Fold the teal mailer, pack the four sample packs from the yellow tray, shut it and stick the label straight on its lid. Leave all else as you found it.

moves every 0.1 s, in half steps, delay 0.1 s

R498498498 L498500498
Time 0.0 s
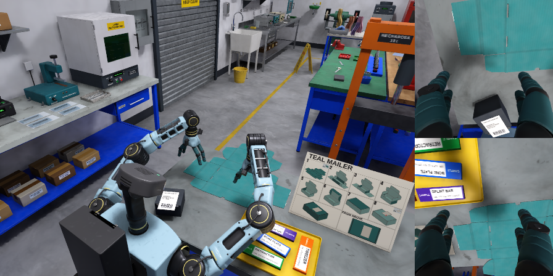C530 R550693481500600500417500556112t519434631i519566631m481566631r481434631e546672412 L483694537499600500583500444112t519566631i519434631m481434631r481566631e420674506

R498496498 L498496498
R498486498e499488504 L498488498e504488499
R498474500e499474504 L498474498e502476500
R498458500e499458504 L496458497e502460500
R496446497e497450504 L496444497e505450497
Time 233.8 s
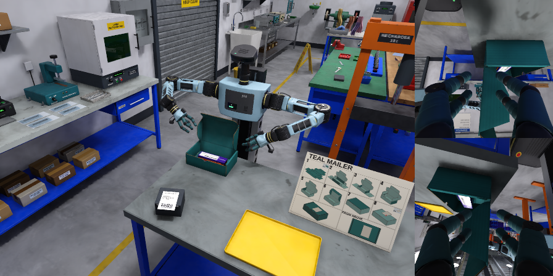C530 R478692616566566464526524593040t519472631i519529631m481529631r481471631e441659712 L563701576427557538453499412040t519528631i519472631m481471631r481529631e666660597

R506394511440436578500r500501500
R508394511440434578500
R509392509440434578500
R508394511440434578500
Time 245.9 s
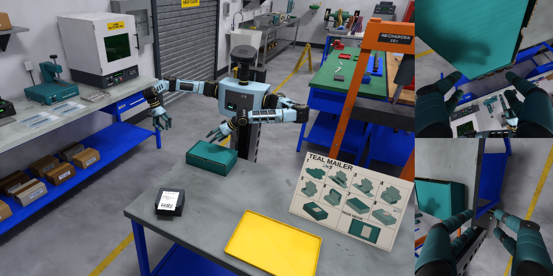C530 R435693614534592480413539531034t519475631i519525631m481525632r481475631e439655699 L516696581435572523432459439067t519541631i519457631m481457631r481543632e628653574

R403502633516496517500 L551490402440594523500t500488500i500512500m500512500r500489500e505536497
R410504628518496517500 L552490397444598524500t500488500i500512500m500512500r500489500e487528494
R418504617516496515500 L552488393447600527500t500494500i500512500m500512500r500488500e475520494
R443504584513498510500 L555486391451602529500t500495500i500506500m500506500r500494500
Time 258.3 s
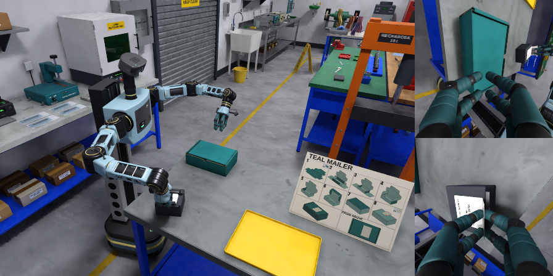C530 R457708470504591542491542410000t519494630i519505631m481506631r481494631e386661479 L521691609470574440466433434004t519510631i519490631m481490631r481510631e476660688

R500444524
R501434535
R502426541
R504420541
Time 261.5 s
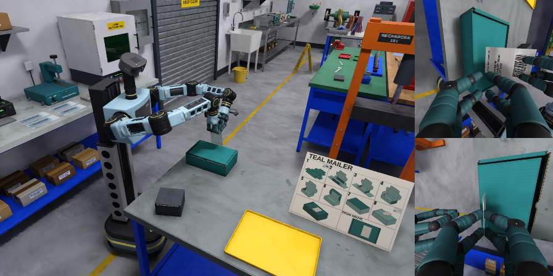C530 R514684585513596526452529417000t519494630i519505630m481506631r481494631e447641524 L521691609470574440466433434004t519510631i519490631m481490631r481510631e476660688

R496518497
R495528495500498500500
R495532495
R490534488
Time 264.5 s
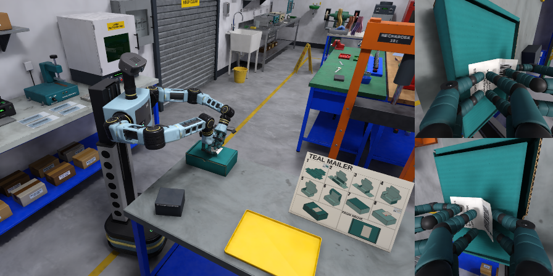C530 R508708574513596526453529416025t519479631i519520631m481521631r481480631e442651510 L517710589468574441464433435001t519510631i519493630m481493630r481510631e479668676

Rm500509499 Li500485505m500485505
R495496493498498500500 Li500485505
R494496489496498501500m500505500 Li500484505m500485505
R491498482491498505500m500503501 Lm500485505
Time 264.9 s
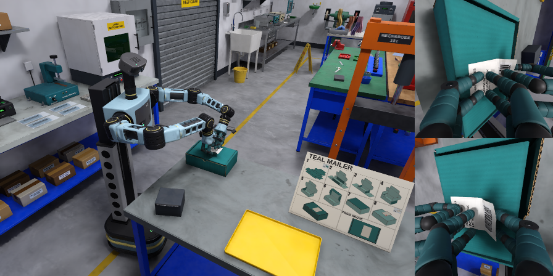C530 R508708574514596526453529416030t519477631i519523631m481527630r481477631e442651509 L517710589468574441464433435002t519510631i519492630m481492630r481510631e479668676

R491502480485498508500m500495501 Li500484504m500485504
R489502476480500511500m500493501 Lm500485504
R486500474476500513500 Li500484504
R482498469474500514500 Lm500484504
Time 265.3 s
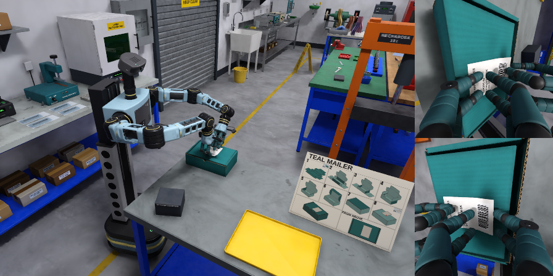C530 R506708570509598517453520414030t519477631i519523631m481526631r481477631e442650511 L517710589468574441464433435003t519510631i519491631m481491631r481510631e479668675

R479496465474500514500 Li500483504
R477494462474500514500
R477490462476500515500
R483490467480500511500 Li500483504m500484504
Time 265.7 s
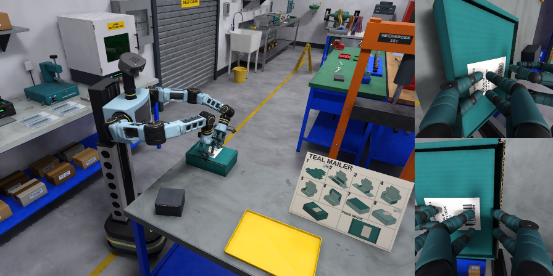C530 R502708564502600503452503412030t519477631i519523631m481523631r481477631e443647513 L517710589468574441464433435003t519510631i519491631m481491631r481510631e479668675

R489492478487500508500
Li500483504
hold
Lm500483505
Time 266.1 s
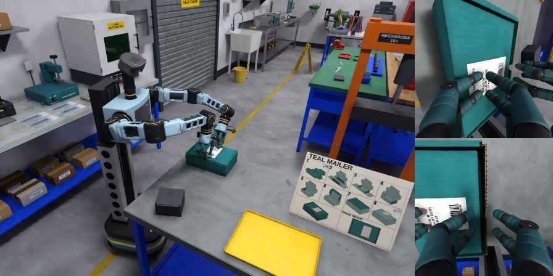C530 R500706560497600496452495412030t519477631i519523631m481523631r481477631e443646513 L517710589468574441464433435004t519510631i519491631m481491631r481510631e480668675

Li500482504
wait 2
R500502500
R502502500
hold
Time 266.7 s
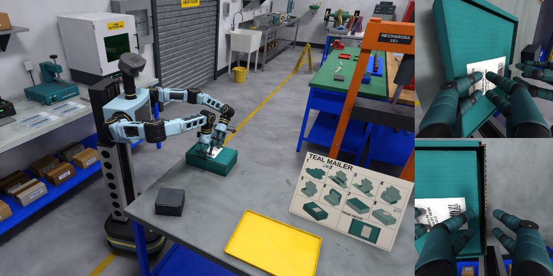C530 R500707560497600495452494412030t519477631i519523631m481523631r481477631e443646514 L517710589468574441464433435004t519510631i519490631m481490631r481510631e480668675

hold
hold
R505492509502500498500 L503486519
R511486520504500499500 L508460542
R522488542507500497500e516496531 L507444576m500485503
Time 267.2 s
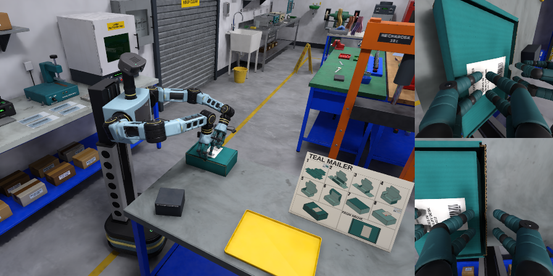C530 R501707560497600496452495412030t519477631i519523631m481523631r481477631e443646514 L517709589468575441464433435006t519510631i519488632m481489632r481510631e479667676

R531496561509498495500e527500549 L500440605i500492501m500492501
R539504579509500493500 L494440624i500509498m500509497
R542512585509500493500 L492444632i500514497m500514497
R537522576507500493500 L492444632i500514497m500513497
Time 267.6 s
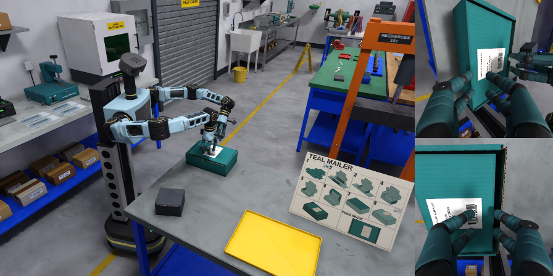C530 R507706571499600500452500412030t519477631i519523631m481523631r481477631e448646523 L518699607469575441464433435016t519510631i519478634m481479634r481510631e475663691

R530530559 L494446624m500508498e464478567
R517534535 L493460588
R506530517502500498500 L495478548m500502499
R499524504
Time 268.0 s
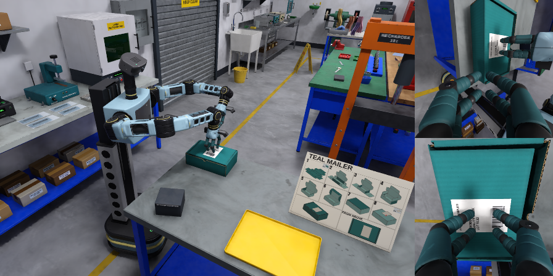C530 R512710580501600503453503412030t519477631i519523631m481523631r481477631e451649530 L517692624469575441464433435005t519510631i519489632m481489632r481510631e470661700

R498516498 L497496504
hold
hold
R497498495
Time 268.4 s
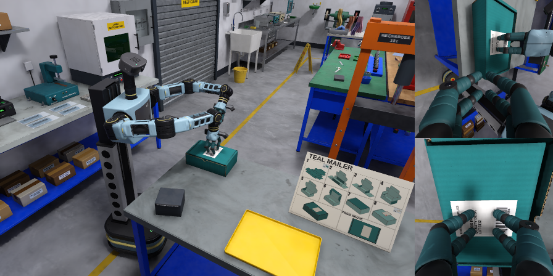C530 R512712580501600503452503412030t519477631i519523631m481523631r481477631e451650530 L517691626468575441464433435005t519510631i519489631m481490631r481510631e470660700

R494488489
R487486476
R481488467
R478502468 L494498497500500500500
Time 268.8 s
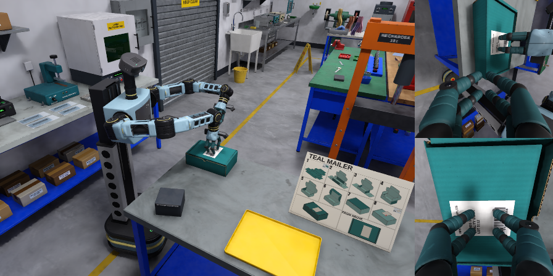C530 R511711579501600503453504412030t519477631i519523631m481523631r481477631e450649527 L517691626468574441464433435005t519510631i519489631m481490631r481510631e470660700

R483516475 L496498497
R492520487
R497516493
hold
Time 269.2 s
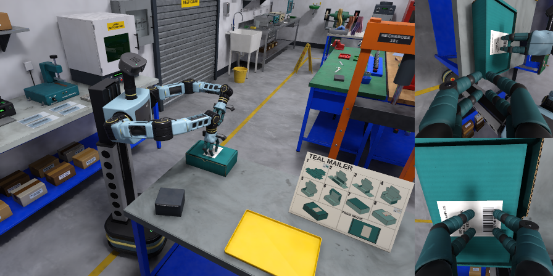C530 R509712575502600503452504412029t519477631i519523631m481523631r481477631e449650524 L517691626468574441464433435005t519510631i519489631m481490631r481510631e470660700

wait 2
Ri500501501m500501501
hold
L499500496
Ri500502501
Rm500501501
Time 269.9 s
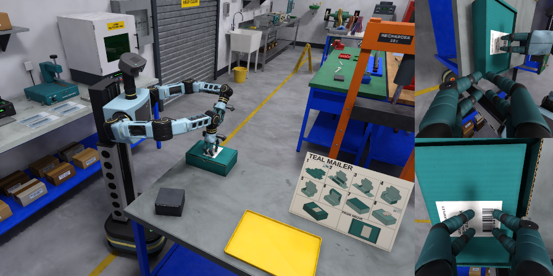C530 R509712575501600503452503412029t519477631i519522631m481522631r481477631e449650524 L517691626468574441464433435005t519510631i519489631m481490631r481510631e470660700

Rr500501500 L501498496
hold
hold
Rm500502501 L498500498
R496490497t500487500i500517501m500516501r500487500 L488490512t500512500i500489500m500488500r500511500
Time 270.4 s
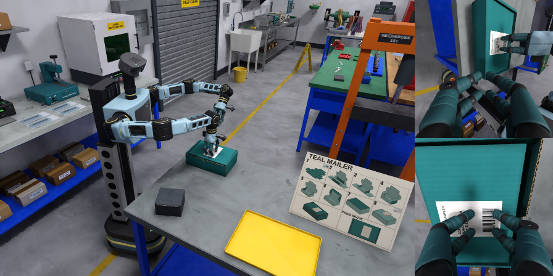C530 R509712575501600503452503412029t519477631i519522631m481522631r481477631e449650524 L517691626468574441464433435005t519510631i519489631m481490631r481510631e470660700

R494456497t500475500i500533499m500532499r500472499 L470470538t500524500i500477500m500476500r500523500
R474426500i500537498m500536498r500471499 L454452562t500533500i500466500m500466500r500534500
R437410505498500500500i500518499m500517499r500484500 L442440576t500527499i500471499m500471499r500529500
R402412510i500502500m500502500r500496500 L448446567t500516499m500481499
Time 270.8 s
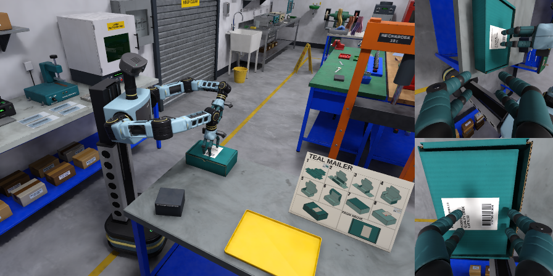C530 R506704575502600503452503412085t519453631i519554630m481553630r481451631e447645521 L512685634469575441464433435065t519542632i519461632m481461632r481539632e464659708

R377420512495500503500i500494500 L465464541
R369426511i500495500m500496500e456448457
R365430510495500505500i500497500
R386442507
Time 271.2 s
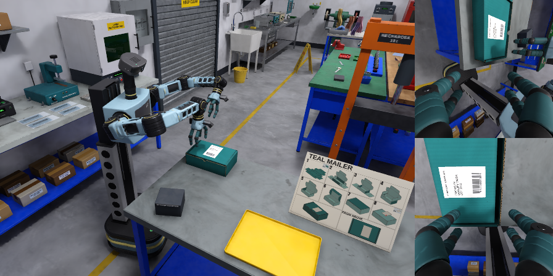C530 R488692577502600501452502412081t519452631i519549631m481549631r481451631e442639515 L508681639468574441464433435079t519548631i519452631m481452631r481547631e461658711

R425464503m500499500
R464484501
L498500500
hold
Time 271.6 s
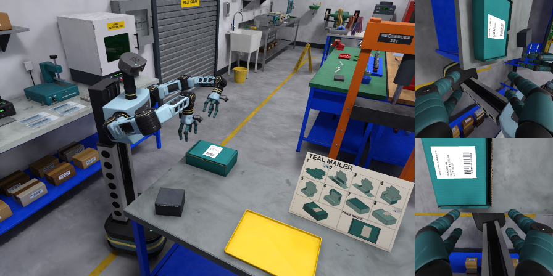C530 R476686577500600500452500412080t519452631i519549631m481548631r481452631e437634511 L508681639468574441464433435080t519548631i519452631m481452631r481548631e461658711

hold
hold
hold
R496498497 L494498499
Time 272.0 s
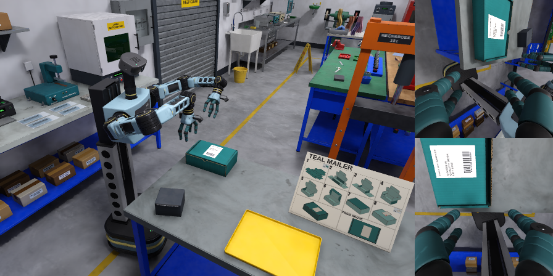C530 R476686577500600500452500412080t519452631i519549631m481548631r481452631e437634511 L508681639468574441464433435080t519548631i519452631m481452631r481548631e461658711

R494498497
hold
hold
hold
hold
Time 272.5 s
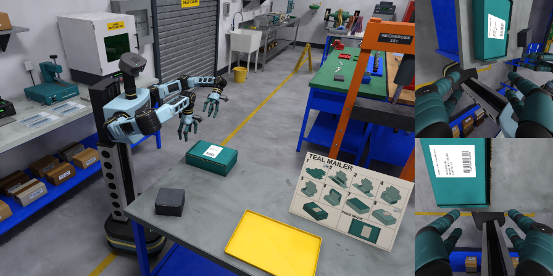C530 R476686577500600500452500412080t519452631i519549631m481548631r481452631e436634511 L507681640468574441464433435080t519548631i519452631m481452631r481548631e461658712

hold
hold
hold
hold
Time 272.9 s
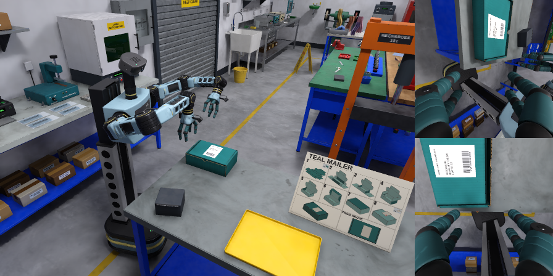C530 R476686577500600500452500412080t519452631i519549631m481548631r481452631e436634511 L507681640468574441464433435080t519548631i519452631m481452631r481548631e461658712

hold
hold
hold
hold
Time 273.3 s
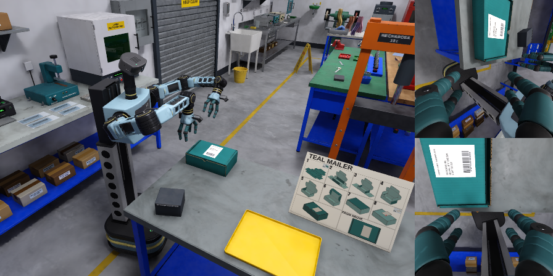C530 R476686577500600500452500412080t519452631i519549631m481548631r481452631e436634511 L507681640468574441464433435080t519548631i519452631m481452631r481548631e461658712

done
